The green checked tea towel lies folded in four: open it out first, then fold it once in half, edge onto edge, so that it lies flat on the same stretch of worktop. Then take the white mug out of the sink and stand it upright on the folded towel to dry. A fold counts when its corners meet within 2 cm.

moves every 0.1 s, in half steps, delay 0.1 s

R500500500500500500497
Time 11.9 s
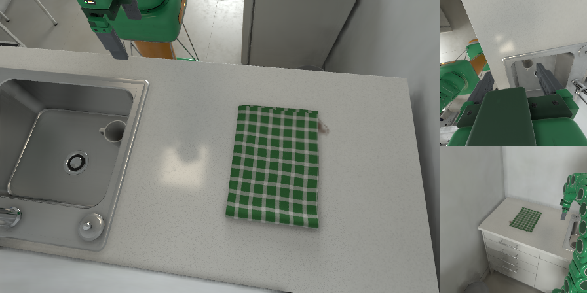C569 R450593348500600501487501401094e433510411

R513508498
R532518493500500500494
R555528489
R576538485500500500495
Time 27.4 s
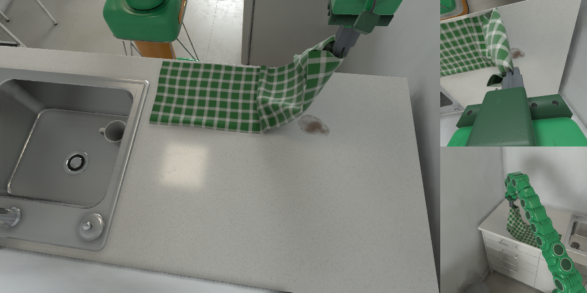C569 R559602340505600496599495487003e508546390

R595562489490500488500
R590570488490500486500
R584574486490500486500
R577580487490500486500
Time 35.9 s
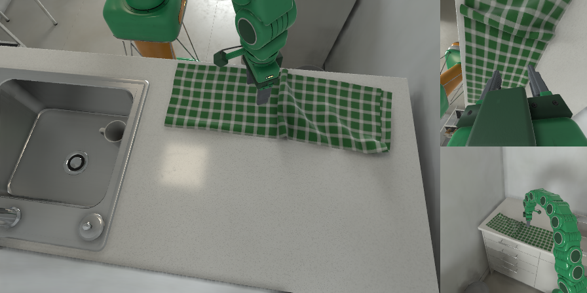C569 R516638343502600498530498405059e478539390

R393508532504536503500
R393508532504536501504
R393514530502534500500
R393522532502530500500
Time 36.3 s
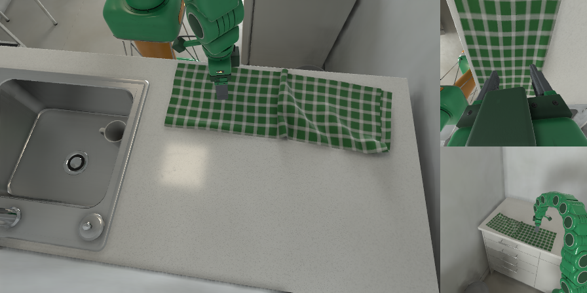C569 R493640350501600499503499400068e460534394

R400534527502524502500
R409542522502516502500
R428542518502508500500
R451534512502504500503
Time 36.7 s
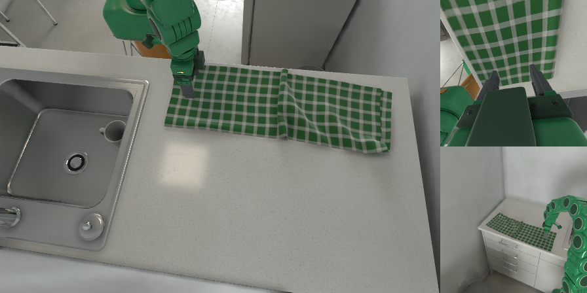C569 R472648356501600499488499401068e445533397

R474518508
hold
hold
hold
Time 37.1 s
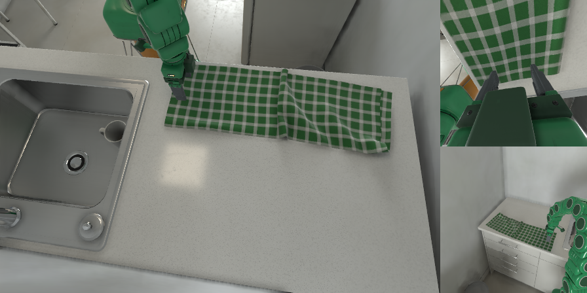C569 R467652357501600500487500401071e441535397

hold
hold
R500514500
R500526500
R500530500
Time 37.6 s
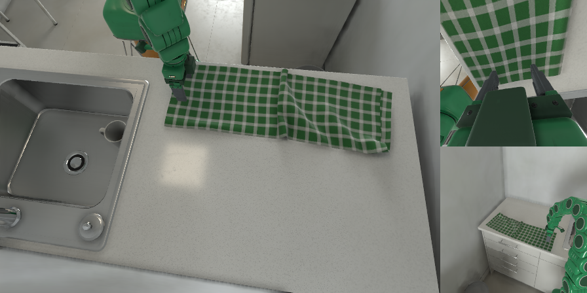C569 R467654357501600500487500401071e441536396

R500526500
R498520500
R498514500
R500508498
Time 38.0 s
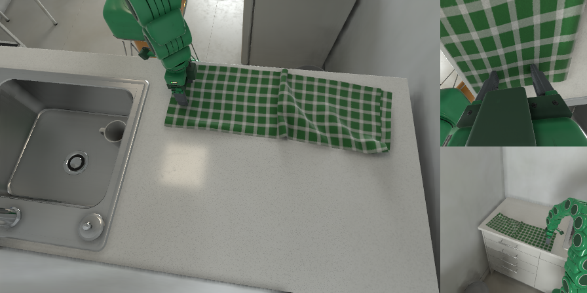C569 R467659357501600500487500401071e443539394

R500502498500500500497
R500502500498500500509
R500502500
R500502498500500500500
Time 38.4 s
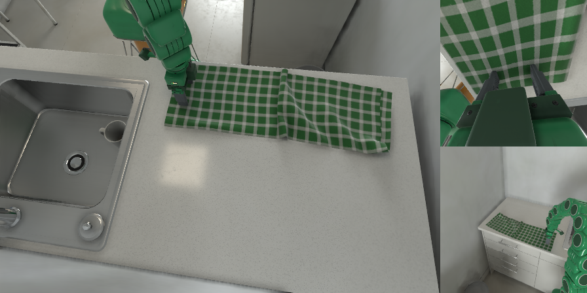C569 R467660357501600500487500401069e443540393

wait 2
R500502500
hold
R498502500
R484502501498498500500
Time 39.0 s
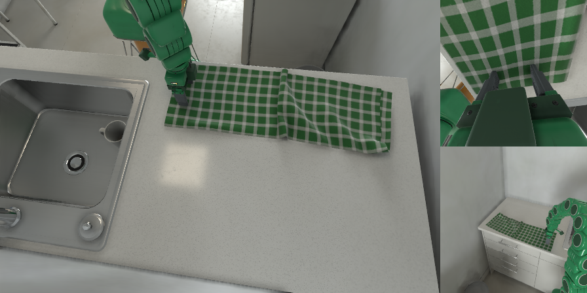C569 R467660357500600500487500401070e443540393

R467504502500494500500
R455504504500494500500
R450504505498494500500
R452504506498492500500
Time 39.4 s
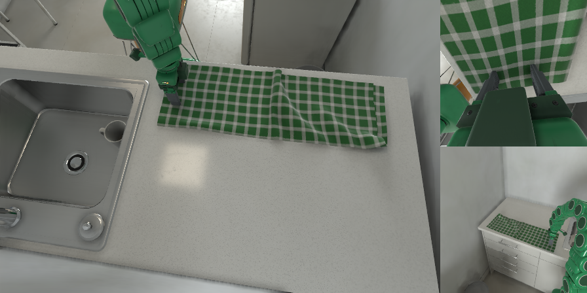C569 R460660358501600500490500401070e438539394

R460504505500492500500
R475506502
hold
R498504502500500502500
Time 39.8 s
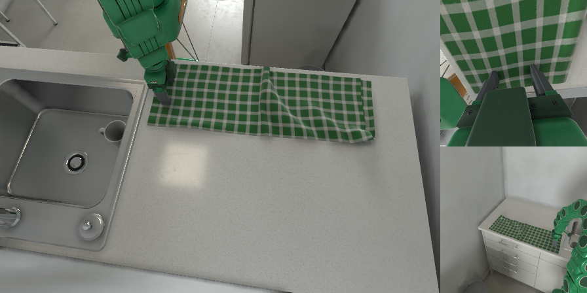C569 R453660358501600500494500400070e430539395

hold
hold
R500486502e505490509
R504464503500500500497e503478519
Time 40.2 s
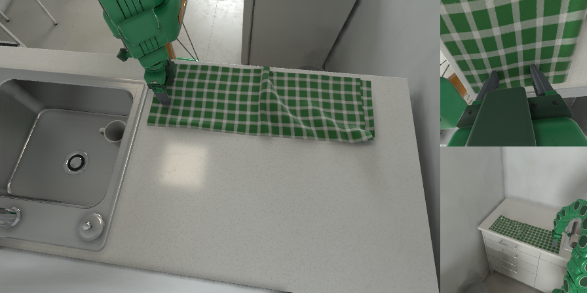C569 R453659359501600500493500400070e431539395

R522450504
R545446510500502500496
R571462515
R591480516500502500494
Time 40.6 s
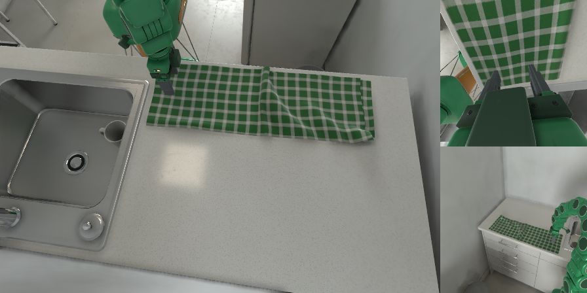C569 R460649360501600500493500400062e433533400

R598490518500504500500
R600490520500504500495
R600492522500504500500
R600494522500504498496
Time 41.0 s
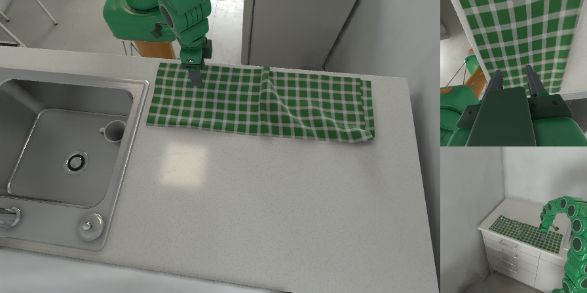C569 R484646365499600500489500401051e454531404

R598500520500504498500
R598506518
R595518517500502498500
R585530515
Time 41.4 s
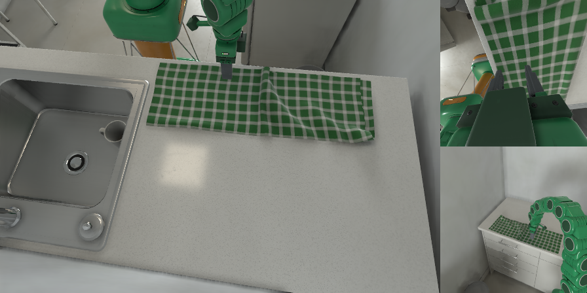C569 R502647368499600500488500401047e467533406

R567534510
R546528506500500498497
R524516502
hold
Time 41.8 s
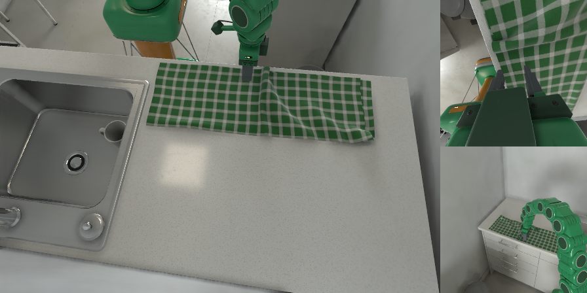C569 R515653370500600500487500401044e479538405

hold
hold
hold
hold
R500516498
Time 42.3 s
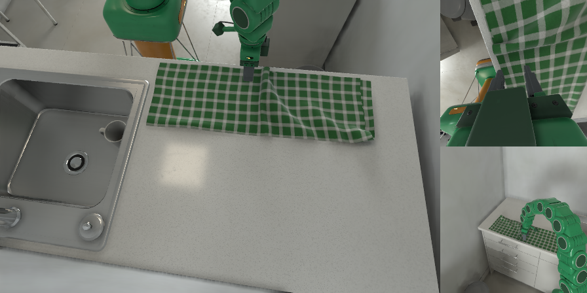C569 R515653370500600500487500401044e480539405

R500532498
R498532500
R498524500
R500514500
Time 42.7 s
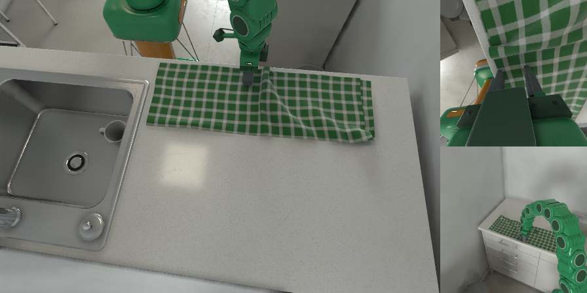C569 R515659370500600500487500401044e481542403

hold
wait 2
R500506500498500500492
hold
R500504500500500500492
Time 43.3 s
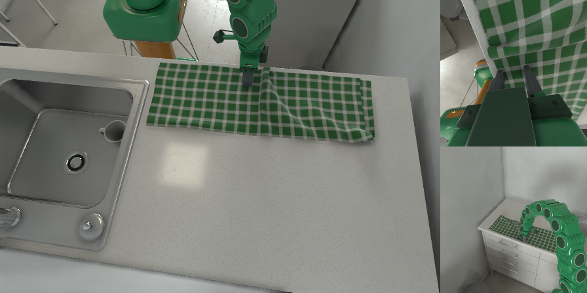C569 R515660370500600500487500401038e481543402

hold
R500506500498500500492
hold
R500504500500500500492
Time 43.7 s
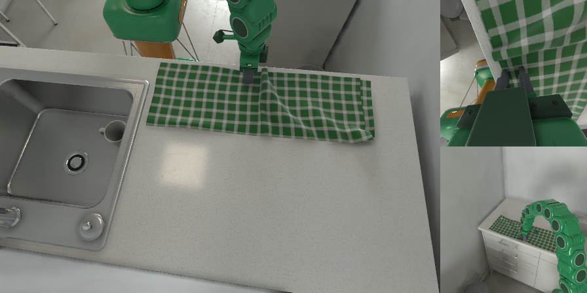C569 R515660370501600500487500401023e481543402

hold
R500506498498500500494
hold
R500504500500500500496
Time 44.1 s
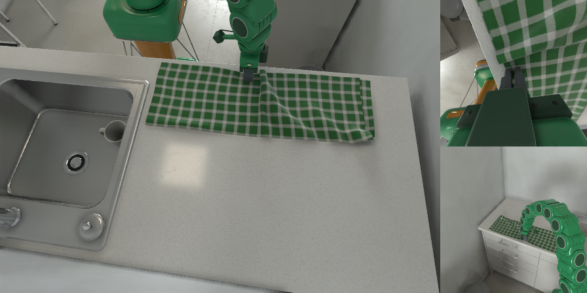C569 R515660370501600500487500401009e481543403

hold
R500506500500500500497
hold
hold
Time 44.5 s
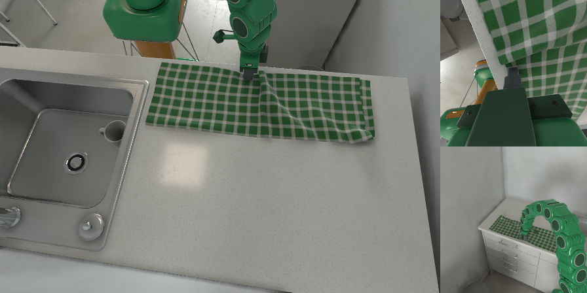C569 R515660370501600500487500401000e481543402

hold
R498490498500500500508
R496478497500500500523
R493478493
R492486490500500500525
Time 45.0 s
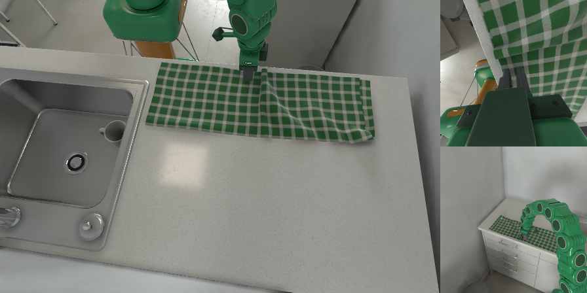C569 R515657369501600500487500401022e480541403

R490490488
R490490488500500500513
R492492490
R495496493
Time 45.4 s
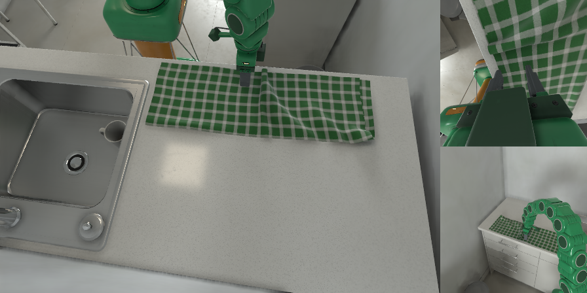C569 R513655367501600500487500401050e478540402

hold
hold
hold
R500514502
R499528504502500500500
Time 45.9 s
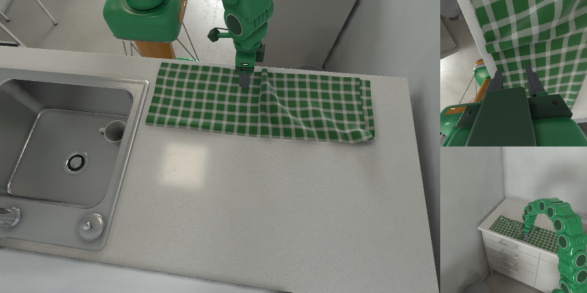C569 R512655366501600500487500401050e477540401

R499528504
R500520502
R500512500
R500504500
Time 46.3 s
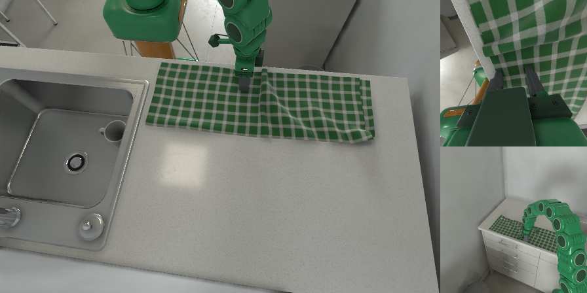C569 R512660367501600501487501401050e479543400

hold
hold
R500504500500500500490
R500504500500500500490
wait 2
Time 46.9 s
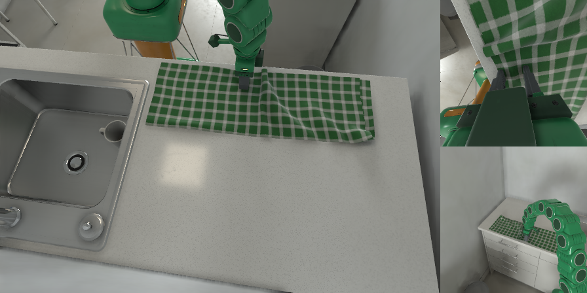C569 R512660367501600502487502401040e478543399

R500504500498500500492
hold
hold
hold
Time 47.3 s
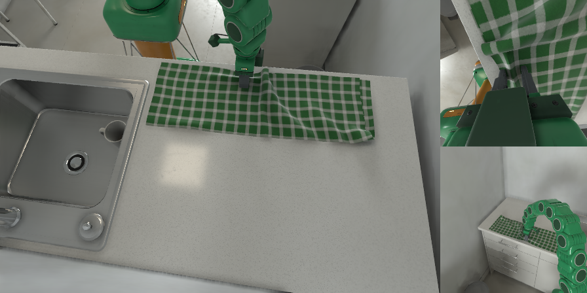C569 R512660367501600501487501401033e479543400

R500504500500500500490
R500504500500500500490
hold
hold
R500504500500500500493
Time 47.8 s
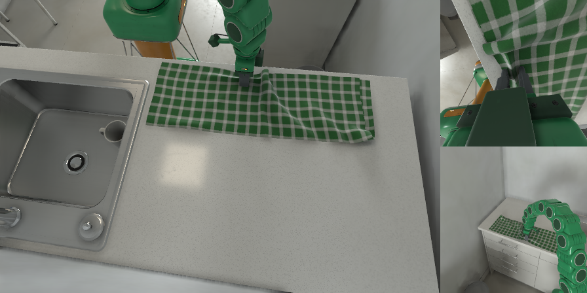C569 R512660367501600501487501401023e478543400

hold
hold
hold
R500504498498500500492
hold
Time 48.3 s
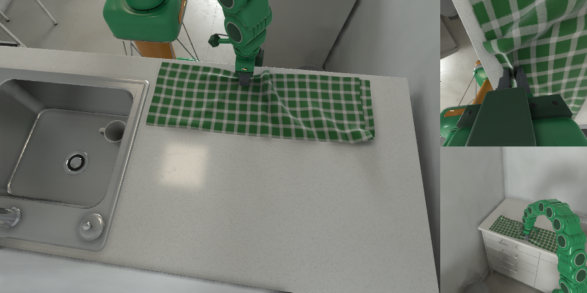C569 R512660367501600501487502401017e478543400

R500504500500500500500
hold
R500504500500500500495
hold
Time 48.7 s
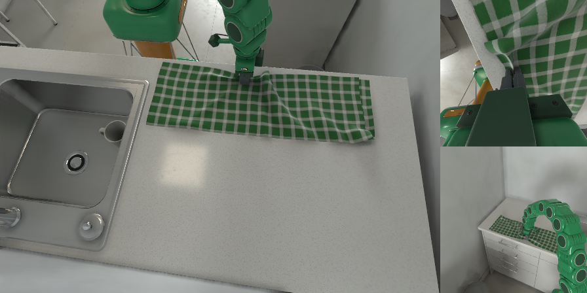C569 R512660367501600501487501401003e479543400

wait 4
R500490498
R499472494
R498450487498500502500
R497434483
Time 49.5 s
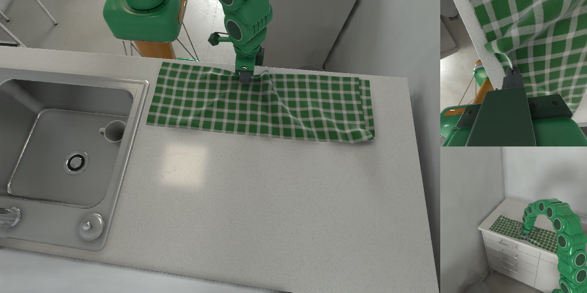C569 R512657366501600501487501401003e478541400

R498430477
R496434475
R496446477
R499462482
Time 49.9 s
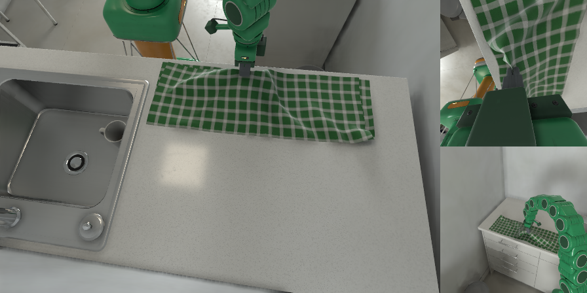C569 R511643362500600500487500401003e474535402

R499482492
hold
R500498500
hold
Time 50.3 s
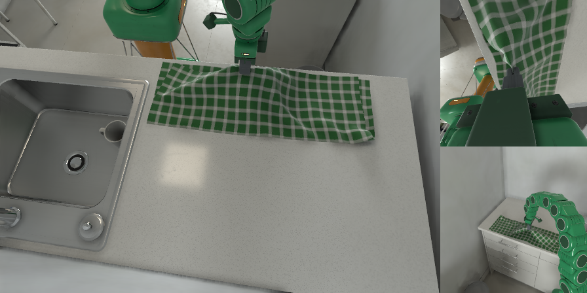C569 R511638359500600500487500401003e473533401

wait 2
R497486483
R496470465
R493458446
R490452431
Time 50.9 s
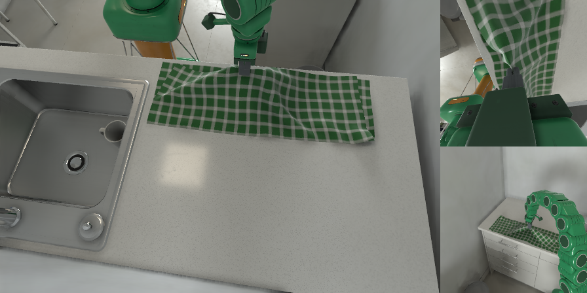C569 R511634356500600500487500401003e472532400

R488456417498500500500
R488466410
R487476404
R487486400
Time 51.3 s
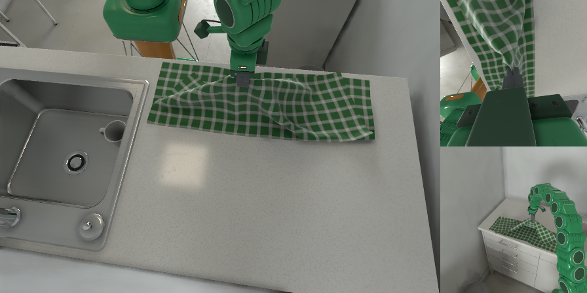C569 R509625339501600501487501401003e471533390

R487502400
R487510400496502499500
R486526406
R486534408
